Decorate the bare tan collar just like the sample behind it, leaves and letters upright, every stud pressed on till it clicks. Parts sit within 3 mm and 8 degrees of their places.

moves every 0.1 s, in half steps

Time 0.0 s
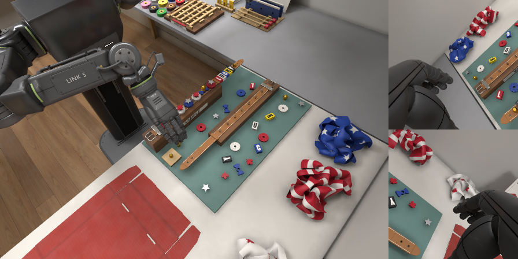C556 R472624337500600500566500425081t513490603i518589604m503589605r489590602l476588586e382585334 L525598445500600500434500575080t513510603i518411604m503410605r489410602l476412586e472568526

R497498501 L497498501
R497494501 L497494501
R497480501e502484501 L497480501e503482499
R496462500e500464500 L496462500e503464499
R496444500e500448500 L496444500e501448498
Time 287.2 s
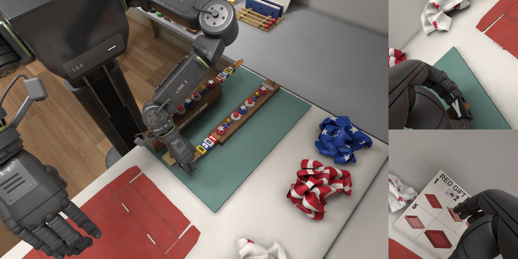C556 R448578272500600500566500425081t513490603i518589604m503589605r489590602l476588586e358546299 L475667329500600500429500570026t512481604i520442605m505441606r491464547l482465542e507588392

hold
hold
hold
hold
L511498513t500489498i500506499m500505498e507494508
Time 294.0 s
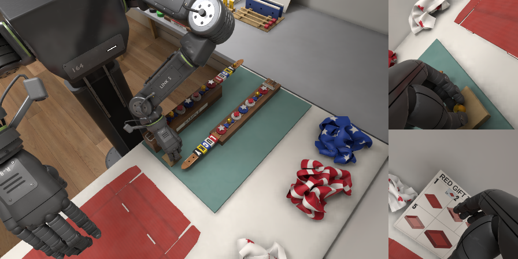C556 R448578272500600500566500425081t513490603i518589604m503589605r489590602l476588586e358547299 L463671340501600500437500577008t513471605i520450605m505449605r492466556l482467550e502581385

Lt500501500i500505500m500499500
Lt500498500i500502500m500501500
Lt500494498i499502499m500503499r500500499l500500499
Lt501488496i499502498m500505498r500500497l501500498
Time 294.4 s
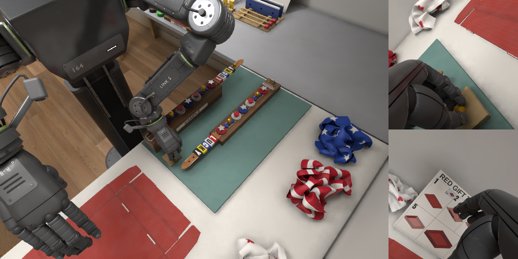C556 R448578272500600500566500425081t513490603i518589604m503589605r489590602l476588586e358547299 L463670340501600500437500577007t512471605i520452606m505450605r492466556l482467550e502581385

Lt501490497m500504499
Lt501491497i499503499m500504498l501500498
Li499504499r500500498l500500498
Lr500500498l500500498
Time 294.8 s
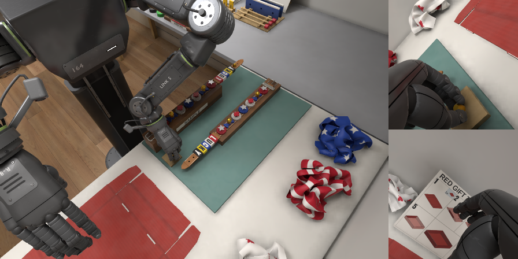C556 R448578272500600500566500425081t513490603i518589604m503589605r489590602l476588586e358547299 L463671340501600500437500577006t513469604i520451605m505450605r492466553l483467548e502581385

Lr500500498l500500498
hold
L501496503r500500498l500499498
L502478501
L509458500
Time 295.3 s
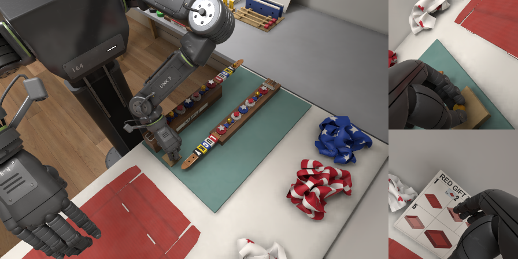C556 R448578272500600500566500425081t513490603i518589604m503589605r489590602l476588586e358547299 L463670340500600500437500577005t513469604i520451605m506450605r492466550l482467545e502581385

L530442495500504500500m499505498r499499498l500499499
L557438491500508500500e536438546
L581456484500514500500e543452559
L591480482500514500500e551488570
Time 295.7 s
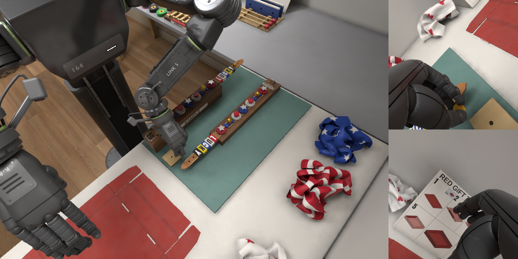C556 R448578272500600500566500425081t513490603i518589604m503589605r489590602l476588586e358546299 L471660338501600500440500580005t513469604i520451605m505450605r491465548l482466544e507572392

L577506487500512500500i499505498r500499499l500499499e546522563
L555516491500508500500t500490497m500506498e534540547
L529516497t500489496i499506498m500506497
Lt500493498i499504499m500504498r500499499
